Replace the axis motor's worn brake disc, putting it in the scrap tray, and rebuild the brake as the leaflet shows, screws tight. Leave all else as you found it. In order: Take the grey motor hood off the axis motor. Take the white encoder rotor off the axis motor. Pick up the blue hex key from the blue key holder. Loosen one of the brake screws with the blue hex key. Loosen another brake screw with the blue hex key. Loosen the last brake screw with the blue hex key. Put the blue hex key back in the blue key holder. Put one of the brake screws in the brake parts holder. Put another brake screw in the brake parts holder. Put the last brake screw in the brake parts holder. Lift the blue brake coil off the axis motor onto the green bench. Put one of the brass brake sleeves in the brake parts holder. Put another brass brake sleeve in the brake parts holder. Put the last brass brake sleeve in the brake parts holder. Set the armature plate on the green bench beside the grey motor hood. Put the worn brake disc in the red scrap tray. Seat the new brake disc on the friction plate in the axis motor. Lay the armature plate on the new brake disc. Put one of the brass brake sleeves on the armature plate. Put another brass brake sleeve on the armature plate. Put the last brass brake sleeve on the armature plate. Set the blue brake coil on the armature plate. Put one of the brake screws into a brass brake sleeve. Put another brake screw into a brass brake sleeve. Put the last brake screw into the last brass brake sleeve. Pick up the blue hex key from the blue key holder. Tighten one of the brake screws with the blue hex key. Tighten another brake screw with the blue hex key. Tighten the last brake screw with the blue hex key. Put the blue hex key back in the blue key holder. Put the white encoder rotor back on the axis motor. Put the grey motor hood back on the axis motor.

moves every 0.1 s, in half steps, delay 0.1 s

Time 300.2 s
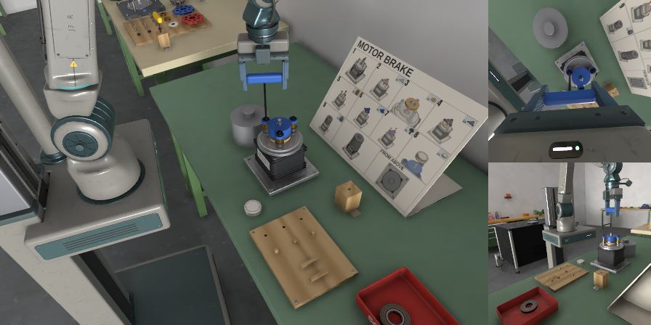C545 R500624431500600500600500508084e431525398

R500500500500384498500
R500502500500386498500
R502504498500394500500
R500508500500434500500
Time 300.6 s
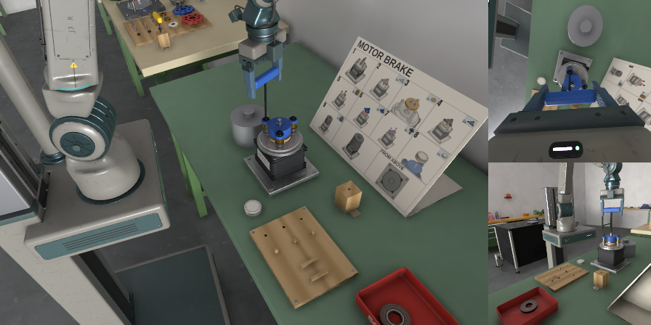C545 R500624432500600500559500581084e431525396

R500512500502476500500
R498510500
hold
hold
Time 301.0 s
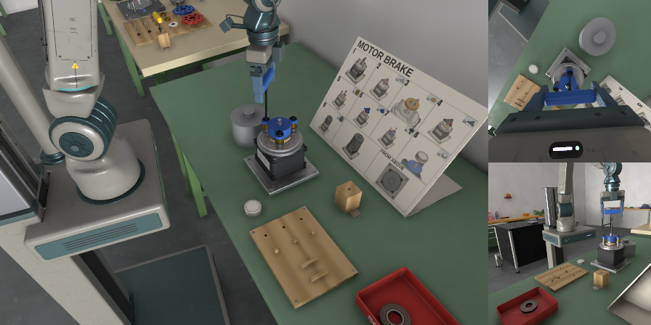C545 R500626431500600500532500595084e433525396

R500502500500546500500
R500502500500594502500
R500502500500612502500
R500502500498612502500
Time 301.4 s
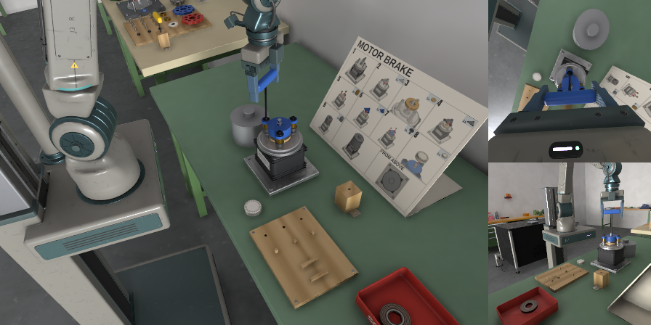C545 R500626431500600501562499579084e432525397

R500502500498612502500
R500502500500612502500
R500502500500612500500
R498502500498612500500
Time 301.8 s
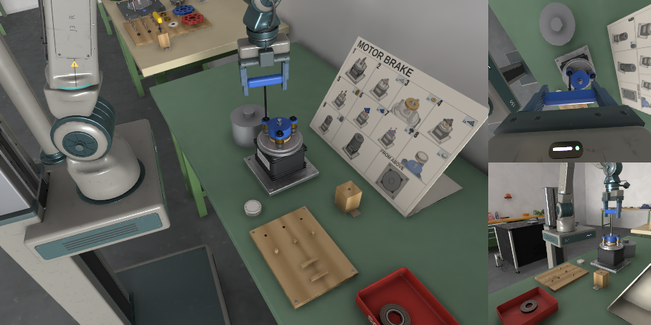C545 R500626432500600500600500506084e432525398

R500502500500612502500
R500502500500612502500
R500502500500612502500
R500502500500612500500
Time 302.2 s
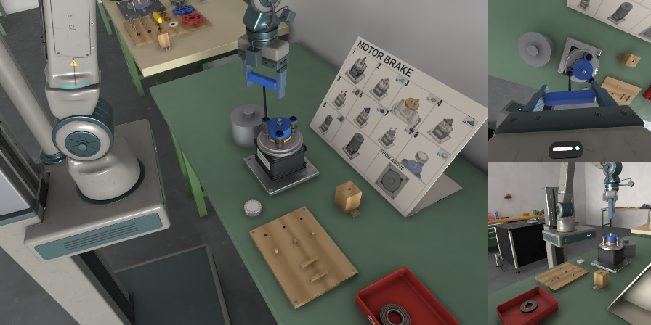C545 R500626432500600500571500430084e431525400

R500502500500612500500
R500502500500612502500
R500502502500612502500
R500502502500608500500
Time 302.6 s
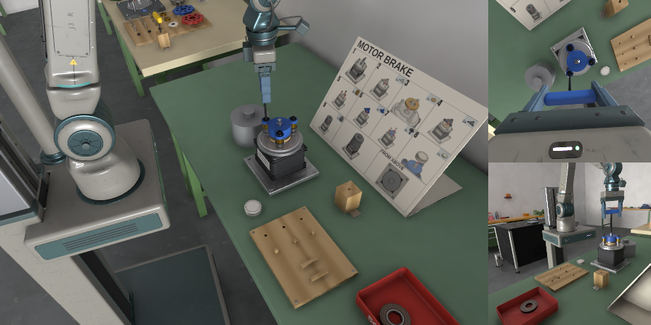C545 R500626432500600500495500400084e430525401

R500500500500588500500
R500500500500564500500
R500500500500536500500
hold
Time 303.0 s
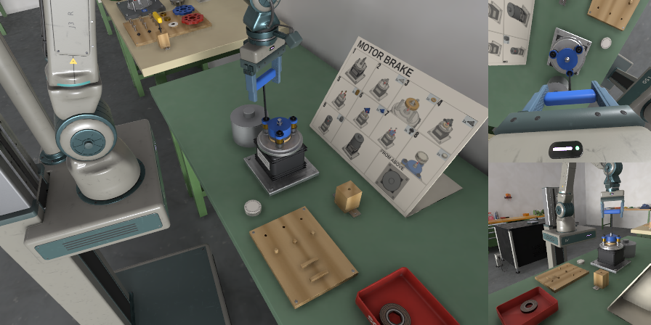C545 R500626432500600500435500424084e430525402

hold
R500500500500522500500
R500500500500542500500
R500500500500544500500
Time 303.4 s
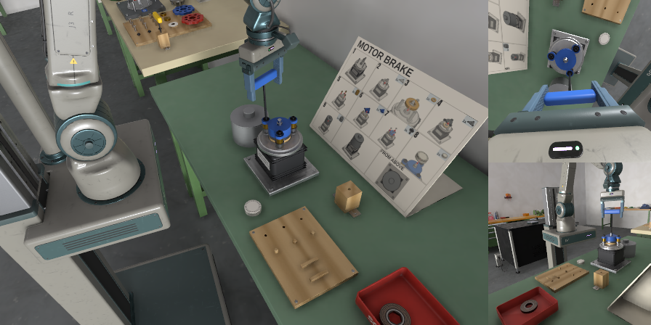C545 R500626432500600500428500431084e430525403

R498500502500536500500
R498500502498524500500
hold
hold
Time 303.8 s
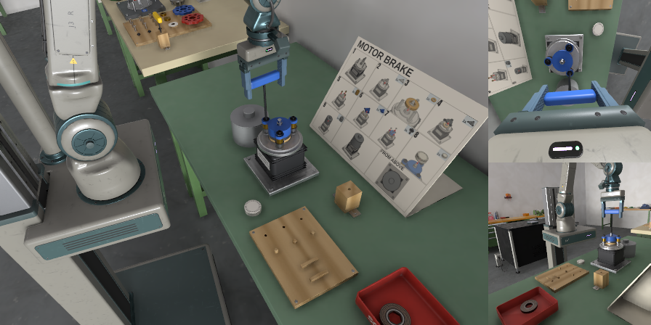C545 R500626432500600500414500449084e430525403

R500500500500490500500
R500498500500476500500
R498488502500480500500
R500476500500484500500
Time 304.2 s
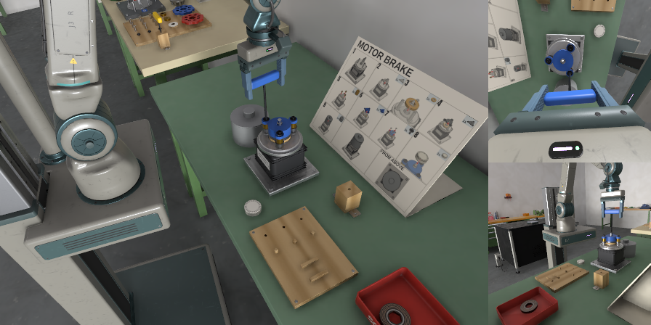C545 R500626432500600500419500442084e430525403

R500470498500450500500
R503472496500410500500
R505478491500390500500
R509482483500388500500
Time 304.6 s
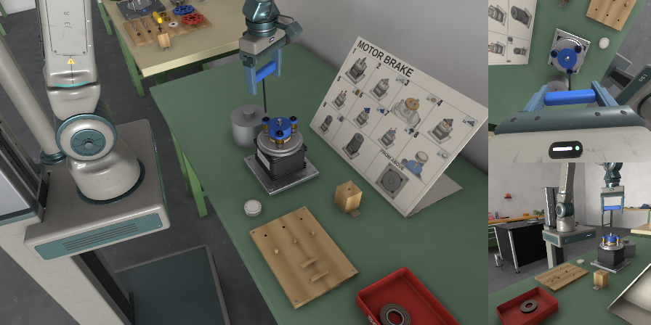C545 R500621432500600500446500416084e428524401

R512486475500388500500
R515490470500388500500
R517490468500386500500
R517492468500386500500
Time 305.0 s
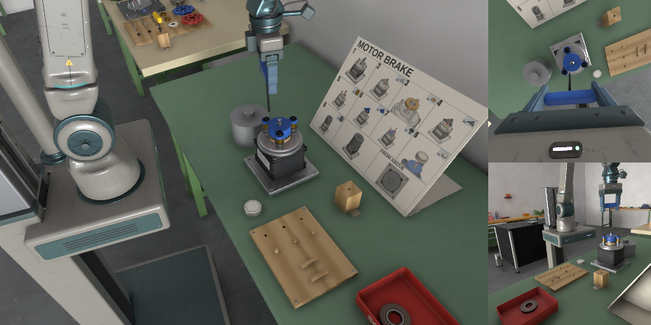C545 R503617427500600500528500404084e428524399

R515494470500386500500
R512498472500388500500
R512504475500388500500
R510512477500386500500
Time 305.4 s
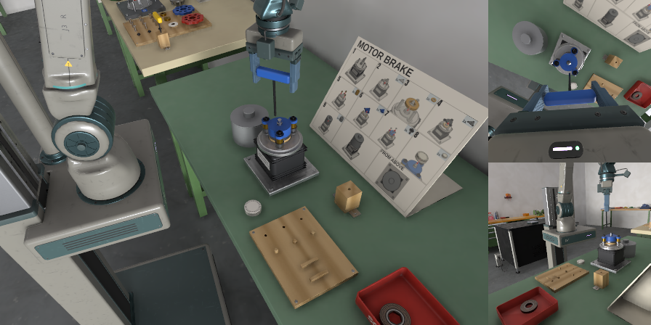C545 R506616420500600500591500458084e429524397

R507516483500386500500
R506516489502386498500
R503516494502386498500
R501516496500396500500
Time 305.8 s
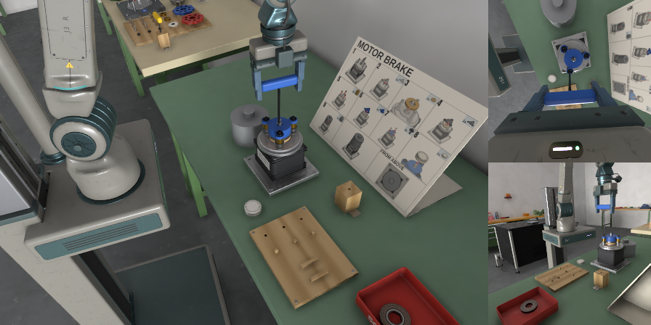C545 R508619417500600500591500541084e431525395

R500518498500434500500
R500518500
R500512500
R500504500500500500500
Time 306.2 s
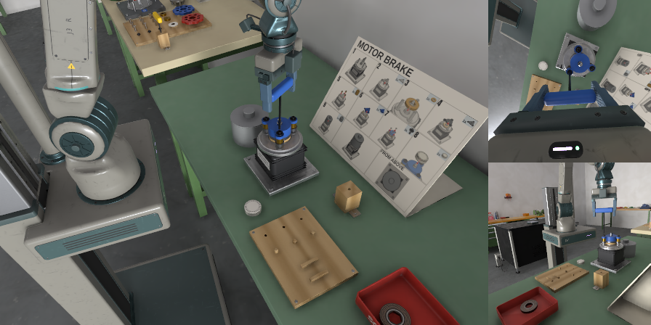C545 R508623416500600500560500580084e433526394

hold
hold
R500508500
R500514500
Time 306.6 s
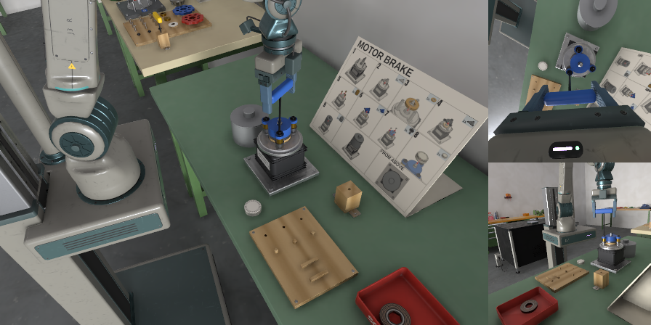C545 R508624416500600500560500580084e434526394

R500510500
hold
hold
R500502500500548500500
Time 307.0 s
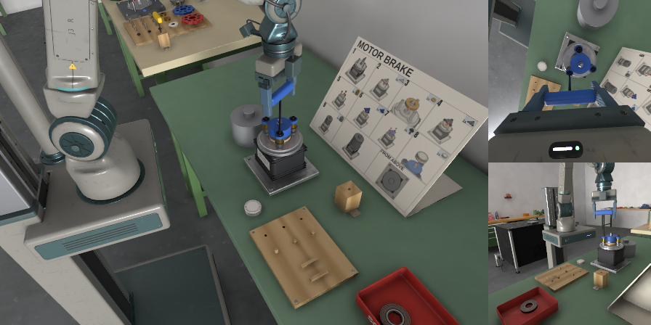C545 R508625416500600500560500580084e434526395

R500502500500596500500
R500502500500614500500
R500502500500616502500
R500502500500618502500
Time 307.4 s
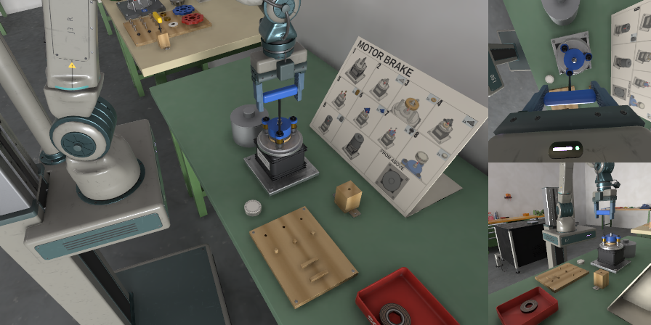C545 R508625416500600500597500526084e434526396

R498502500498618502500
R498502502498616500500
R498502500500616500500
R500502500500616502500
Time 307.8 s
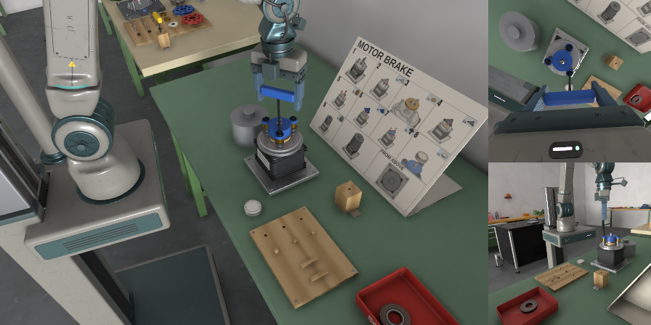C545 R508625416501600500582499442084e433526398

R500502500500616502500
R500502502500616502500
R498502500500616500500
R500502500500616500500
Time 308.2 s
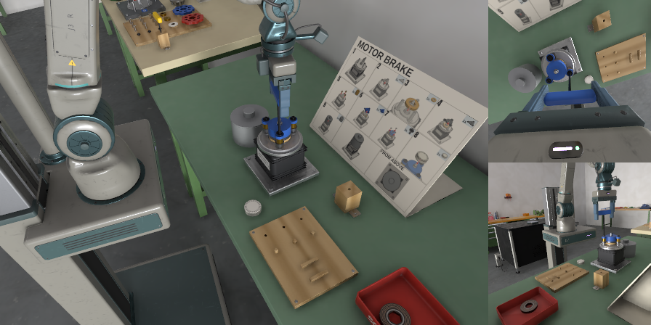C545 R508626416500600500508500400084e433526399

R500502500500616500500
R500502500500616502500
R500500500500616500500
R500500500500616500500
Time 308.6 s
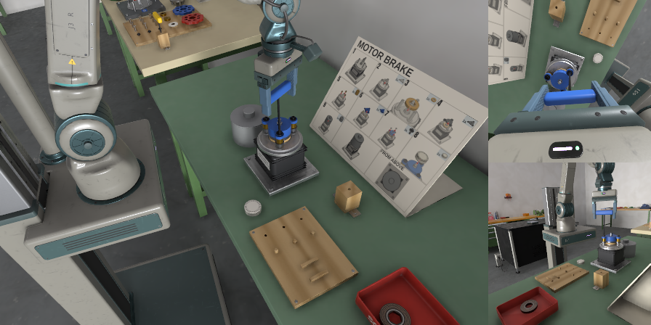C545 R508626416500600500429500430084e433526401

R500500500500616500500
R500500500500616500500
R500500500500614500500
R500500500500614500500
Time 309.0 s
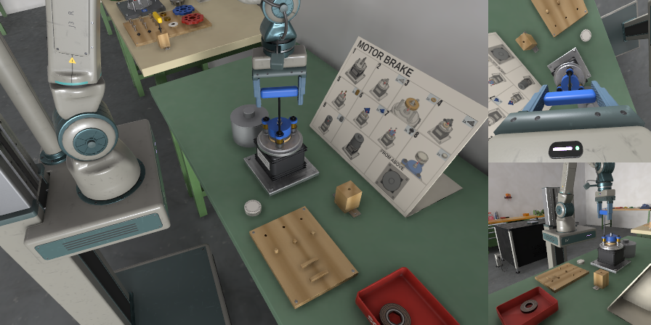C545 R508626416500600500400500510084e432526403

R500500500500616500500e502500502
R500500500500616500500
R500498498500604500500
R500490500500544500500
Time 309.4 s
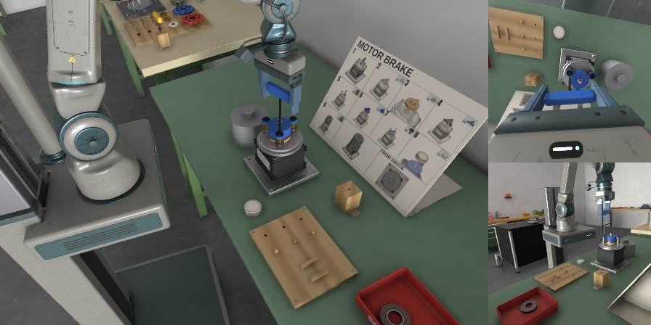C545 R508626416500600500442500582084e432526404

R500484500500478500500
R500486500500428500500
R500496500500398500500
R500500500500388500500
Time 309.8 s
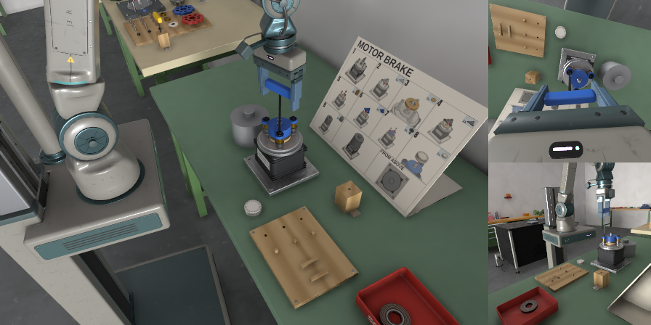C545 R508623416500600500425500566084e432526404

R500500500500386500500
R500500500502386500500
R500500500502386500500
R498500500500386500500
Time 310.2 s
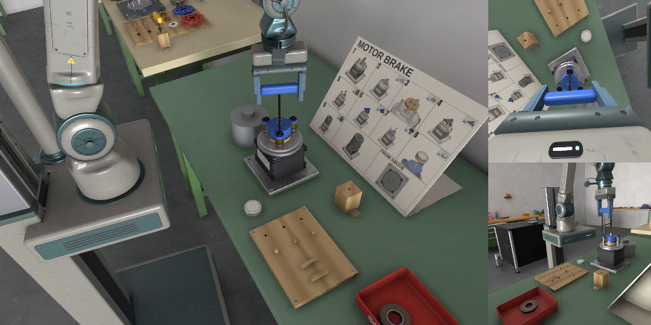C545 R508623416500600500401500486084e432525402

R498500502500386500500
R500500502500386500500
R500500500500386500500
R500500498500386500500
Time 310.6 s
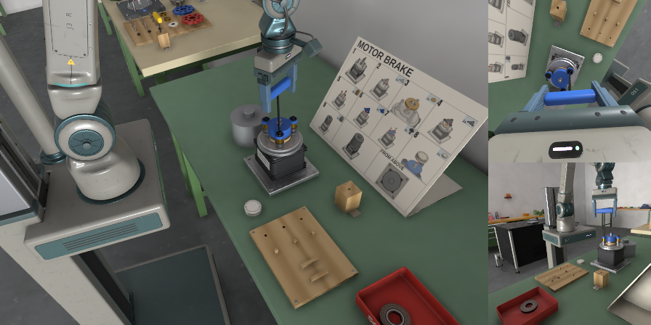C545 R508623417500600500446500416084e432525400

R500500498500386500500
R500500500500384500500
R500500500500384500500
R498500498500386500500
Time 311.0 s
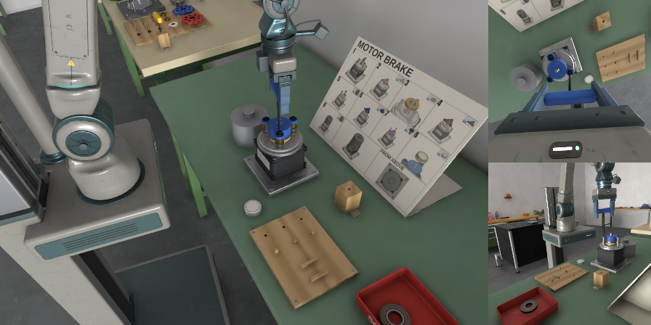C545 R508624416500600500530500405084e432525399

R500500498500386500500
R500500500500386500500
R500500500500386500500
R500500498500386500500
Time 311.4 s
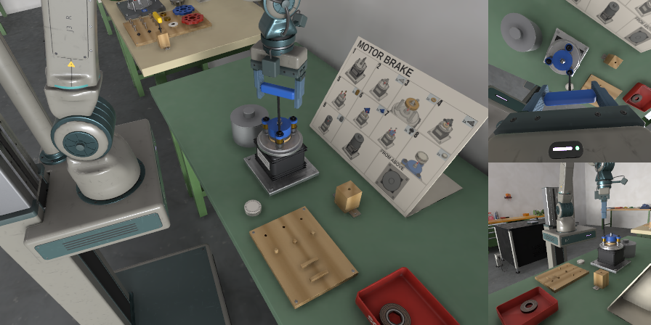C545 R508624416500600500592500460084e433525397

R500498498500386500500
R500498500502384500500
R500500500502384500500
R500502500500386498500
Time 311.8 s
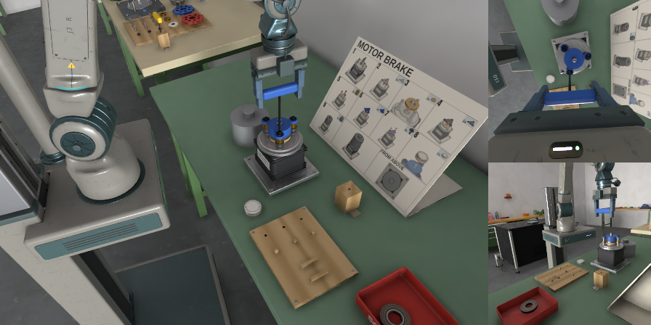C545 R508623416500600500590500544084e433525395

R502504500500394498500
R500508500500434500500
R500514500500476500500
R500510500
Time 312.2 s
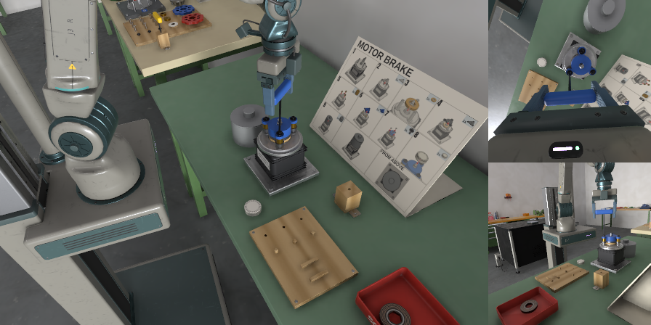C545 R508625416500600500548500588084e434526394

hold
hold
R500502500500550500500
R500502500500600500500
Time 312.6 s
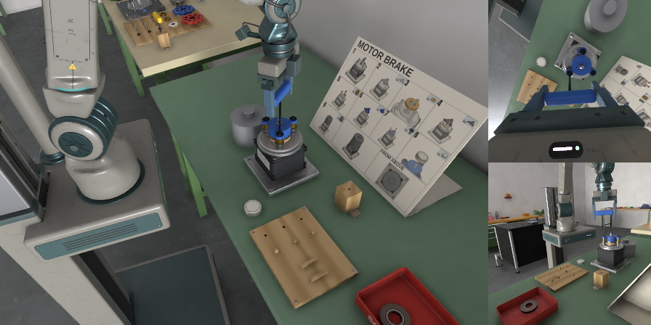C545 R508626416500600500551500586084e435526394

R500502500500620500500
R500502500500620502500
R500502500500620502500
R498502500500622500500
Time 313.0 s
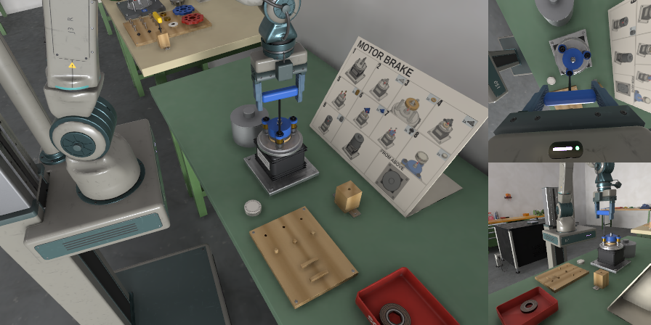C545 R508626416500600500599500517084e434526396

R498502500500622500500
R498502500500620502500
R500502500500620502500
R500502502500620502500
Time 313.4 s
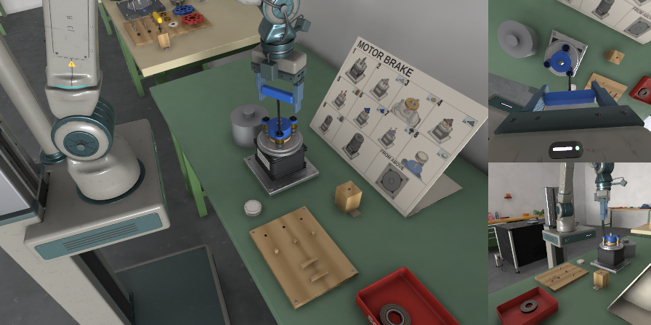C545 R508626416501600500574500433084e433526397

R498502502500618502500
R500502502500618502500
R500502502500620502500
R500502500500620500500
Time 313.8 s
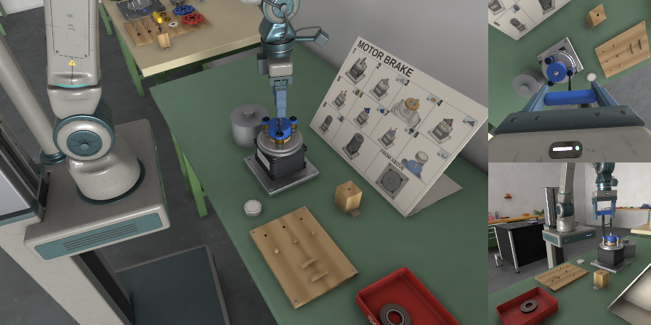C545 R508626416500600500493500400084e433526399

R500500500500618500500
R500500500500618500500
R500500500500620500500
R500500500500620500500
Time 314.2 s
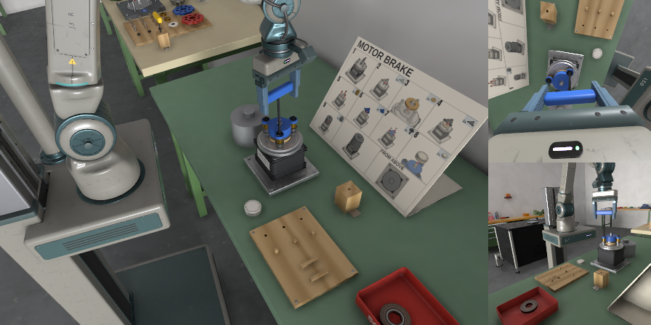C545 R508626416500600500418500443084e433526401

R500500500500620500500
R500500500500618500500
R500500500500618500500
R500500500500620500500
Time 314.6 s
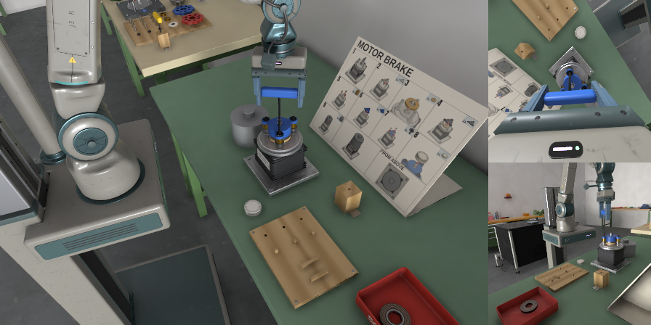C545 R508626416500600500404500529084e433526404

R500500498500620500500
R500498498500606500500
R500490500498546500500
R500484500498478500500
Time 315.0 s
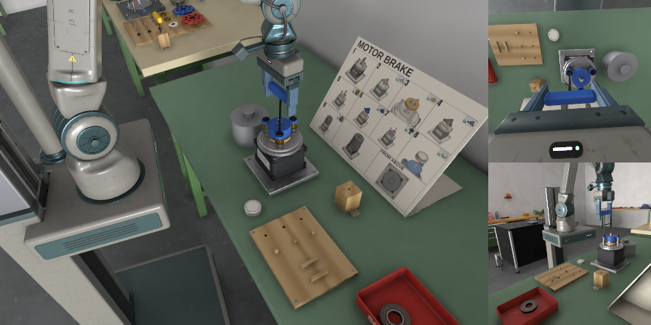C545 R508626416500600501453499588084e432526406

R500486500500426500500
R500496500502398500500
R500500500502388500500
R498500502500386500500
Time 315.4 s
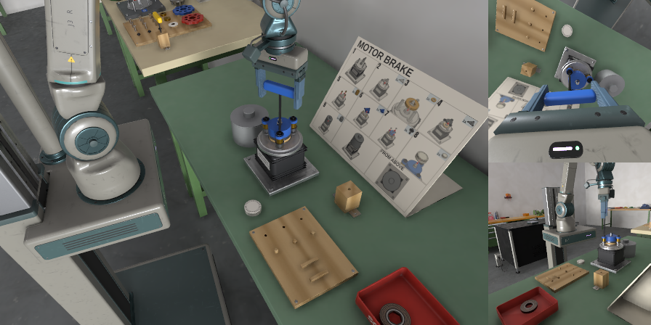C545 R508624416500600500412500548084e432526404

R498498502500386500500
R500500500500386500500
R500500500502386500500
R500500500502386500500
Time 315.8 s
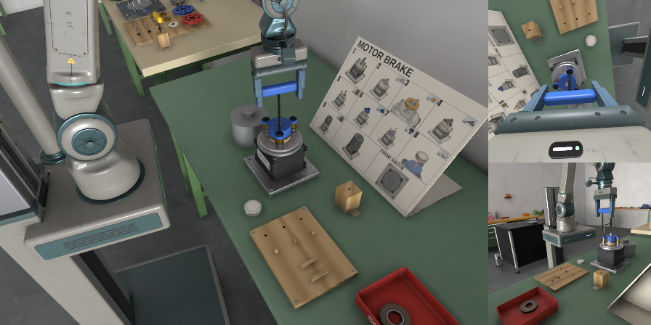C545 R508624417500600500406500465084e432525402

R500500500500386500500
R498500500500386500500
R498500500500386500500
R500500498500386500500
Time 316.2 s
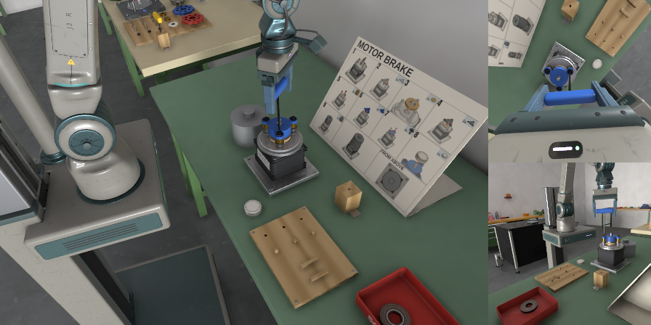C545 R508624416500600500465500406084e432525400

R500500498500384500500
R500500500500384500500
R500500500500386500500
R500500498500386500500
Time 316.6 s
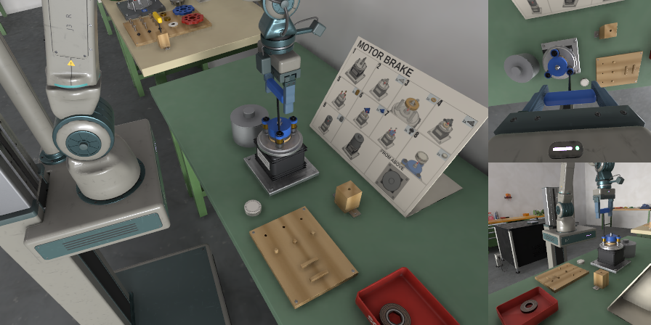C545 R508624416500600500549500413084e432525399

R500500498500386500500
R500500498500386500500
R500500500500386500500
R500500500500386500500
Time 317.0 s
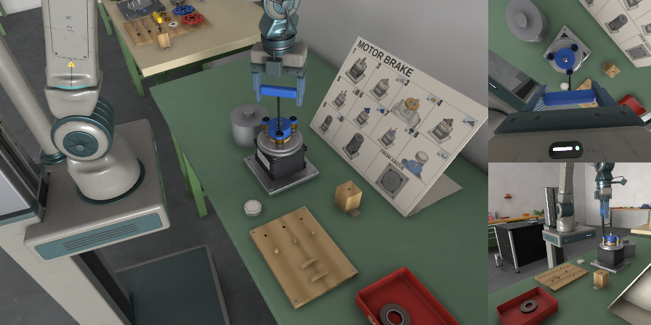C545 R508624416500600500598500481084e433525397

R500500500502384500500
R500500500502384500500
R502500498502386498500
R502502498500394498500
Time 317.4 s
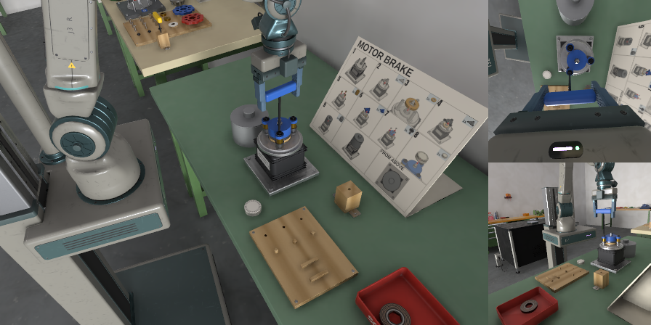C545 R508624416500600500578500562084e434525395

R500508500500434500500
R500514500500476500500
R500510500
hold
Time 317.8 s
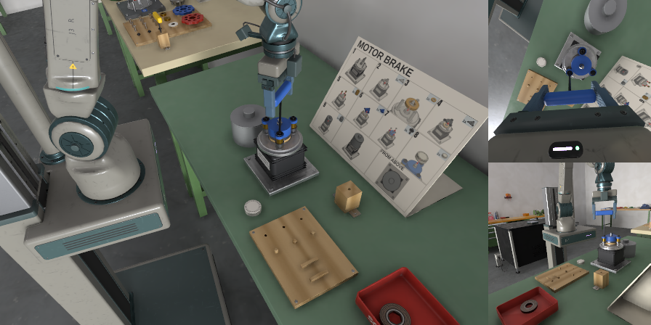C545 R508626416500600500547500588084e435526394

hold
R500502500500550500500
R500502500500600500500
R500502500498618500500
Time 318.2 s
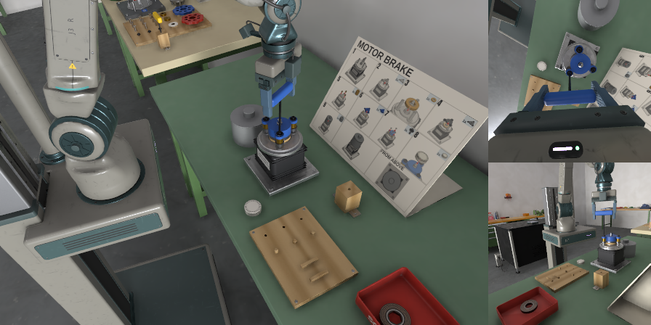C545 R508626416500600500568499574084e434526395

R500502500498620502500
R498502500500620502500
R498502500500620500500
R498502500500620500500
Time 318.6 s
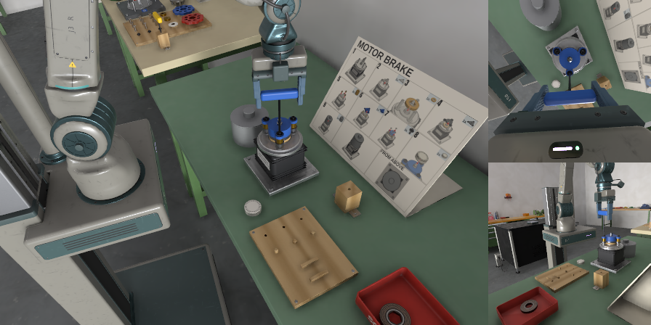C545 R508626416500600500600500494084e434526396

R498502500500620502500
R498502500500620502500
R498502502500620502500
R498502502500620502500
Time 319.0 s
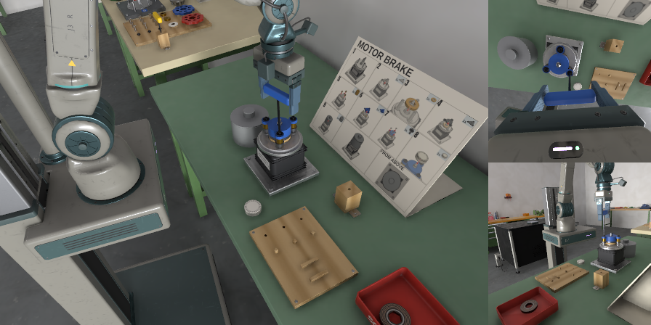C545 R508626416501600500557500418084e433526398

R500502502500618502500
R500502500500618502500
R500500500500620500500
R500500500500620500500
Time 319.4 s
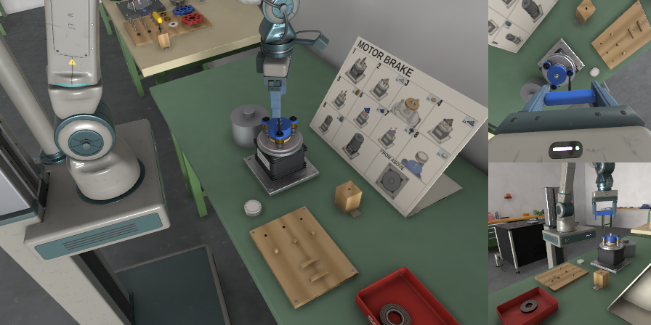C545 R508626416500600500471500404084e433526400

R500500500500620500500
R500500500500618500500
R500500500500618500500
R500500500500620500500
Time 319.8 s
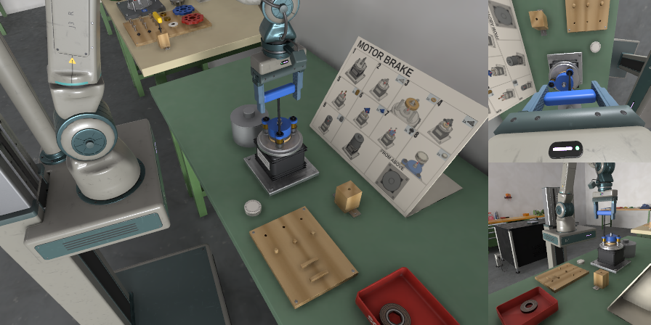C545 R508626416500600500407500463084e433526402

R500500500500620500500
R500500500500618500500
R500500498500618500500
R500500498500620500500
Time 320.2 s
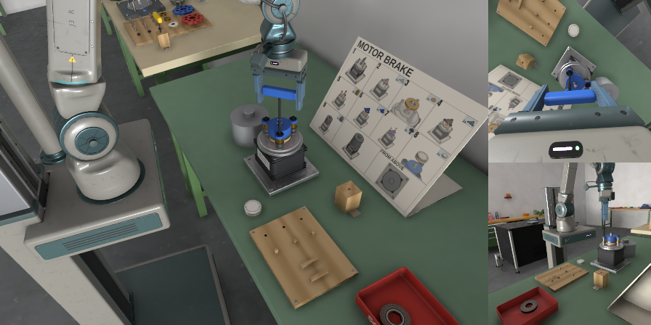C545 R508626416500600500413500549084e432526405

R500498498500608500500
R500490500498546500500
R500482500498476500500
R500486500500426500500
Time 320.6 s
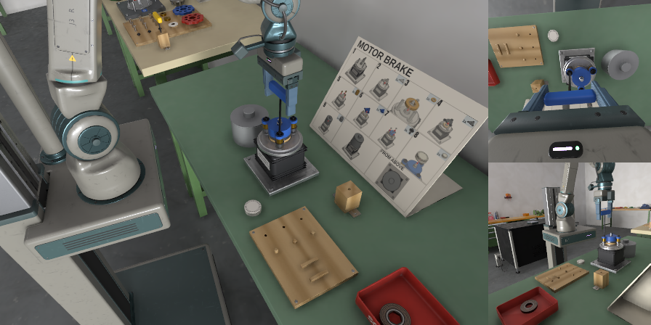C545 R508625416500600500449500586084e432526406

R500496500502398500500
R500500500500388500500
R500500500500388500500
R498500502500386500500
